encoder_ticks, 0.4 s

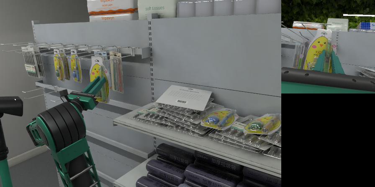R joints -32 -15 48 131 81 -21 36, 578 236 190, 90 14 41, 16 -99 -1, 21. Camera -167 -676 464, 71 64 -29, 66 -75 -6
1682,1873,2595,3535,2971,1805,2453,21

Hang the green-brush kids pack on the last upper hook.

1743,1874,2619,3540,2943,1788,2469,0
